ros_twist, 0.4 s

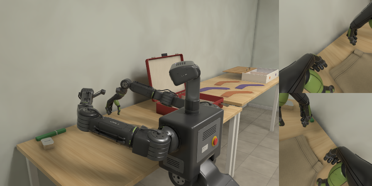R 674 -87 91, -12 4 -99, 90 43 -9, 55, tips 15 12 124, 21 82 125, 4 82 125, -13 83 121, -27 85 109. L 666 100 107, -5 -17 -98, -98 22 1, 56, tips 15 -11 124, 21 -82 125, 4 -82 125, -13 -83 122, -28 -85 109. Base. Camera -467 836 628, 67 -69 -26, -72 -69 -2

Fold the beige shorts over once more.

right_twist: {linear: {x: 0.037, y: 0.039, z: -0.044}, angular: {x: 0.20, y: -0.09, z: -0.43}}
right_gripper: {position: 0.055}
right_thumb: {thumb_x: 0.000, thumb_y: 0.000, thumb_z: 0.000}
right_index: {index_x: 0.000, index_y: 0.000, index_z: 0.000}
right_middle: {middle_x: 0.000, middle_y: 0.000, middle_z: 0.000}
right_ring: {ring_x: 0.000, ring_y: 0.000, ring_z: 0.000}
right_little: {little_x: 0.000, little_y: 0.000, little_z: 0.000}
left_twist: {linear: {x: 0.051, y: -0.047, z: -0.062}, angular: {x: 0.00, y: 0.00, z: 0.00}}
left_gripper: {position: 0.056}
left_thumb: {thumb_x: 0.000, thumb_y: 0.000, thumb_z: 0.000}
left_index: {index_x: 0.000, index_y: 0.000, index_z: 0.000}
left_middle: {middle_x: 0.000, middle_y: 0.000, middle_z: 0.000}
left_ring: {ring_x: 0.000, ring_y: 0.000, ring_z: 0.000}
left_little: {little_x: 0.000, little_y: 0.000, little_z: 0.000}
cmd_vel: {linear: {x: 0.000, y: 0.000}, angular: {z: 0.000}}
